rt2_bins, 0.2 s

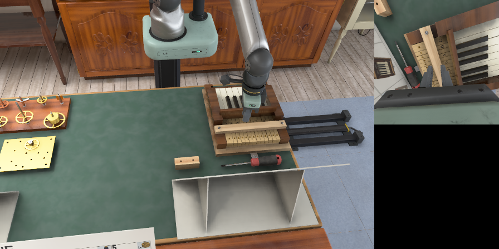R 576 217 116, -1 0 -100, -98 21 1, 19. Base. Camera 1243 -81 891, -64 10 -76, 12 99 2

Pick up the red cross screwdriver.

0 128 128 128 128 128 128 212 129 162 128
